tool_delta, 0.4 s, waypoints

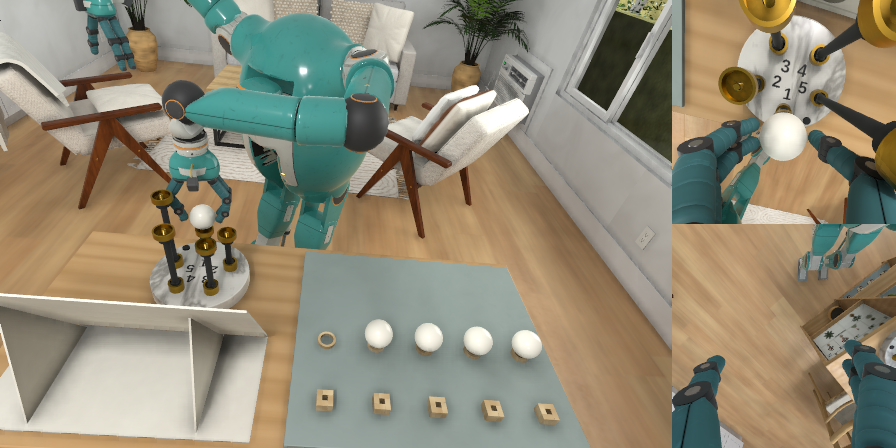R -525 321 1003, 0 100 0, 80 0 -61, 126, tips 0 -75 146, 12 74 147, -12 74 147. L -229 506 642, 0 100 -1, -98 0 -19, 53, tips 0 35 145, 12 -34 146, -12 -35 147. Base. Camera 646, 6 62 78, 100 -10 0

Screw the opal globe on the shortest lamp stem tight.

R501500500 L500500500500500540479t500495500i500505500m500505500 B500500500
